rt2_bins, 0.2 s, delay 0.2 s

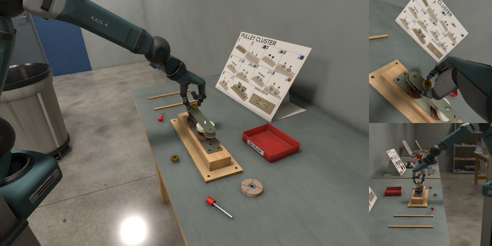R 411 -458 132, 0 0 -100, 59 -81 0, 15, tips 11 26 125, 19 68 126, 7 44 73. Base. Camera -323 -593 505, 84 20 -51, 19 -98 -7

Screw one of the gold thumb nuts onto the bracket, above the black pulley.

0 128 128 126 128 128 128 211 128 128 128 127 128 128 128 128 128 128 128 128
